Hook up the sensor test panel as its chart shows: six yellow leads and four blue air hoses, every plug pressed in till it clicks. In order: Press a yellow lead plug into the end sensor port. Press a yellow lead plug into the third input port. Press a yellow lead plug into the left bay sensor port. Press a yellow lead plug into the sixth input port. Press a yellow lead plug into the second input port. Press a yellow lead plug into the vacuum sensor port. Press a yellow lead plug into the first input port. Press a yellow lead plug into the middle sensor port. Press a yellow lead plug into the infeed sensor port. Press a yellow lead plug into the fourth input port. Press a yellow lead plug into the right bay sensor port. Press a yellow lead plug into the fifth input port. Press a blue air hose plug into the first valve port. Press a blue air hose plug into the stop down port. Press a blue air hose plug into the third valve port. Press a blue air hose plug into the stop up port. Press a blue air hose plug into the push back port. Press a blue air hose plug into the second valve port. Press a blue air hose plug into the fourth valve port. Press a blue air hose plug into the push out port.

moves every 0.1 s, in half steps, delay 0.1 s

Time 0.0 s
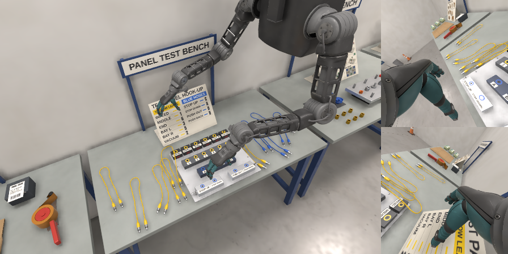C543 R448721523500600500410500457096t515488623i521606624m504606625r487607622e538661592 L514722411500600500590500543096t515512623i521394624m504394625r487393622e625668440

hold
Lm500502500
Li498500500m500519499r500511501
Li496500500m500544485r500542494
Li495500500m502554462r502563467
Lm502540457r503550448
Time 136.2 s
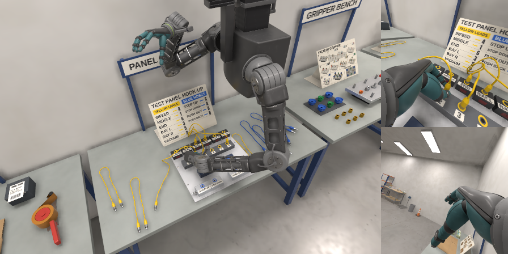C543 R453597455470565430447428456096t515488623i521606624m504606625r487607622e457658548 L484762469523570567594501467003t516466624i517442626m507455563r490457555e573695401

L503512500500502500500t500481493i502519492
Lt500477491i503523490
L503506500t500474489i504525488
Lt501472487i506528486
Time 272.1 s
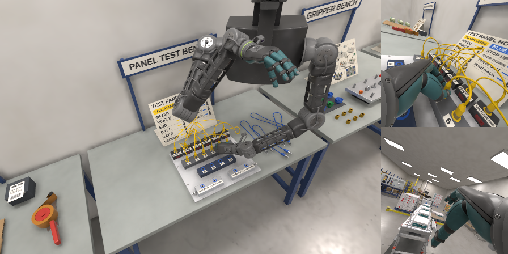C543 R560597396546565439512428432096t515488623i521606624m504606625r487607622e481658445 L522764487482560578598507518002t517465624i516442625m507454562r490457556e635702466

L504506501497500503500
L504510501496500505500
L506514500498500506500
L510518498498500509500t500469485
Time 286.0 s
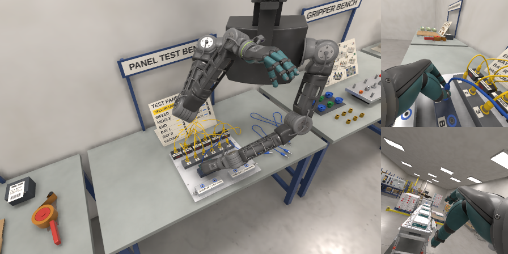C543 R560597396546565439511428432096t515488623i521606624m504606625r487607622e481658445 L495761446468575558590505543003t516466624i516443625m507455562r490456556e613695451

L498510499500500503500e497496492
L501512498i502514495e495496493
L501510498
Lt501481493i502517493
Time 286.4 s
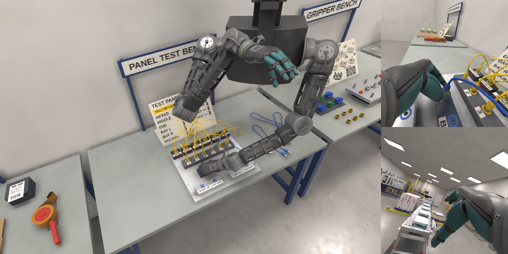C543 R560597396546565439512428432096t515488623i521606624m504606625r487607622e481658445 L494762446467574558590507543003t517467624i516443625m507455563r490456556e612694450

L504508501t501478492i504521492
Lt501476490i505524489
Lt501473488i505527487
L504506501t502471487i506528485
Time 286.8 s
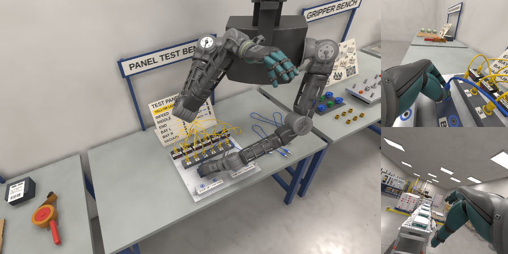C543 R560597396546565439512428432096t515488623i521606624m504606625r487607622e481658446 L494762446467574558590507543002t517466624i516443625m507455563r490456556e612695450

L504498501t501473488i505527486
L504490501t501474489i505526487
L502484501t501476490i504524489
L500482503t501484494i502517493
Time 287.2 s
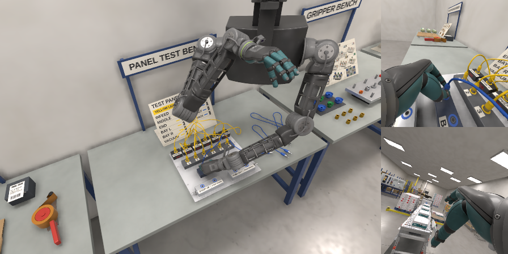C543 R560597396546565439512428432096t515488623i521606624m504606625r487607622e481658445 L495760446467575558590506543002t515466624i516443625m507455563r490456556e613695449

L502494501t501490497i501510497m500500499
L500506500t502490497
L500508500
hold
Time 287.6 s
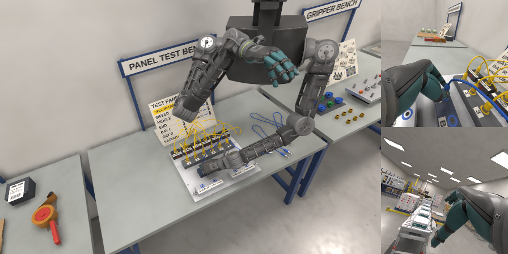C543 R560597396546565439512428432096t515488623i521606624m504606625r487607622e481658445 L495760446468575558590506543003t514467624i516442626m507455562r490456556e614695449

hold
L497500500508500488500t502488497i502512496m500500501e488488477
L494500500513500479500t502485495i502514494e478478462
L495500496509500484500t503483494i503516493
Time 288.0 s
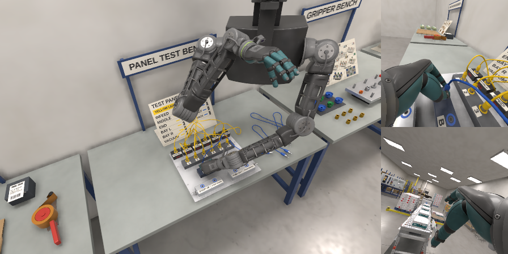C543 R560597396546565439511428432096t515488623i521606624m504606625r487607622e481658445 L495761447472574561590500543003t514467624i516443626m507455562r490456556e613694447

L500502500t503484495i503514495e492488485
Le498494490
Li502514495
Lt502485495i501515494
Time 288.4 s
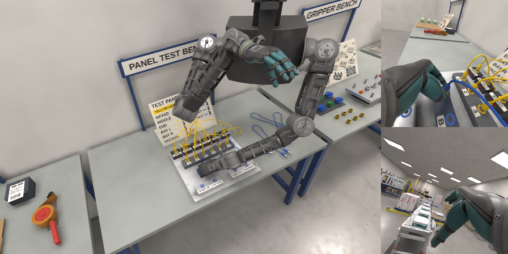C543 R560597396546565439511428432096t515488623i521606624m504606625r487607622e481658445 L494761447475574563590494543003t515466624i517442626m507455563r490456556e610691443

hold
hold
hold
hold
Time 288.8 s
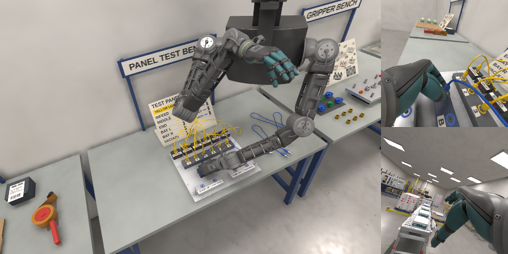C543 R560597396546565439512428432096t515488623i521606624m504606625r487607622e481658445 L494761447475574563590494543003t514466624i516442625m507455563r490456556e610691443

L500502503
Le498496493
L499504502
L498508499e494494492
L499512502e492494493
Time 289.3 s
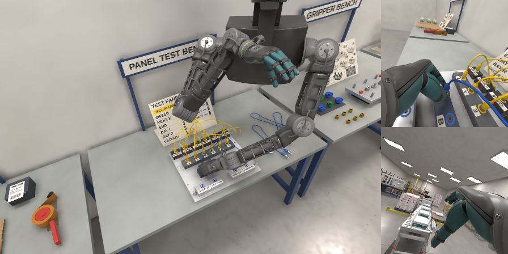C543 R560597396546565439512428432096t515488623i521606624m504606625r487607622e481658445 L494762447475574563590494543003t514466624i516442625m507455563r490456556e610690442

L500514500e491494495
Lt504485495
Lt504484495i503516494
Lt504480493i504519492
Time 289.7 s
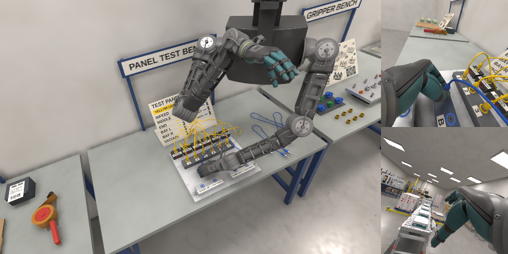C543 R560597396546565439512428432096t515488623i521606624m504606625r487607622e481658445 L494763447475574563590494543003t515466624i516443625m507455563r490456556e609689441

Lt503477491i504522490
Lt503480492i502520491
Lt502485495i499515494m500500499r500500499
L500502500i499516494
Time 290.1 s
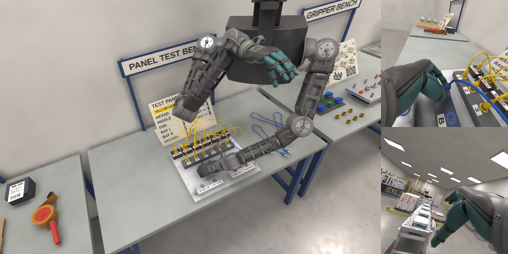C543 R560597396546565439512428432096t515488623i521606624m504606625r487607622e481658445 L495764447475574563590494543002t516466624i521443626m507455563r490456556e609689441

L498502499506500502500t503482494i498518492
L501506498507500504500t504478491i502522490e496502505
L506508500505500507500t505474489i505525488m500500501r500500501e499502504
L508510499503500508500t505471487i506528486e503504505
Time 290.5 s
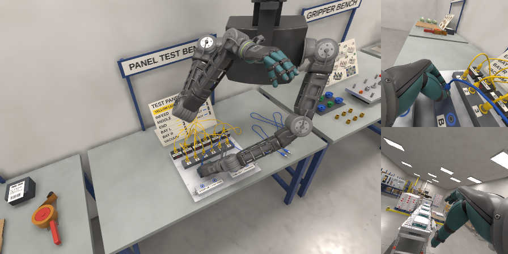C543 R560597396546565439512428432096t515488623i521606624m504606625r487607622e481658445 L494764447473571565590496542002t516466624i516443625m507455562r490456555e608690442

L510512501501500508500t505468485i506531484e506506508
L511514502499500507500t505466483i507533482e509508508
L514520502496500507500e508510512
L517526502496500507500e505510515
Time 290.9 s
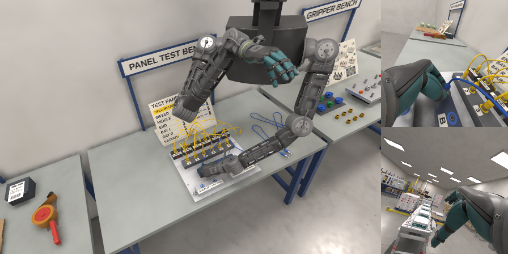C543 R560597396546565439512428432096t515488623i521606624m504606625r487607622e481658445 L495764446469569565591501542002t517465624i516443625m507455563r490456556e609691443

L517530502t503467484e501508514
L517532502499500502500e496504510
L517528502498500499500
L513524503500500494500
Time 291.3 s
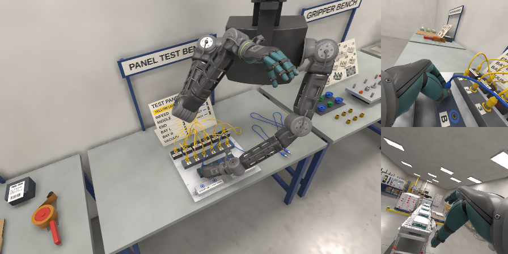C543 R560597396546565439512428432096t515488623i521606624m504606625r487607622e481658445 L495767446465568564590506543001t521464623i516442626m507455563r490456556e609692445

L505514504503500487500i507535480
L500506503503500484500
L500506503502500489500
hold
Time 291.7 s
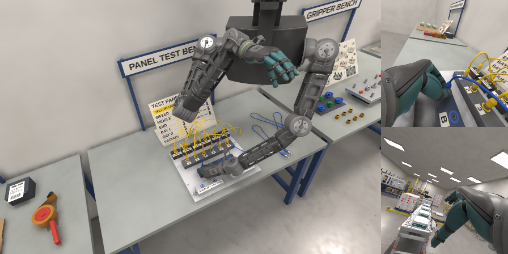C543 R560597396546565439512428432096t515488623i521606624m504606625r487607622e481658445 L495766446470569566591500542001t520465624i516442625m507455563r490456556e607690442

hold
L502500501500500500500
hold
hold
hold
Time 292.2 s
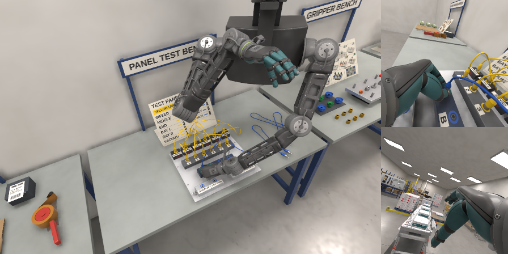C543 R560597396546565439512428432096t515488623i521606624m504606625r487607622e481658445 L495766446470569566590499543001t520465624i516442625m507455563r490456556e607689442

hold
L500500500
Li507534481
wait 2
L502502501t501479492i504522491
L503506503t500496499i501504499
L503508503500500497500t500502500i500498500
Lt500504500i500497500
Lt499508500i499493499m500500502r500501501
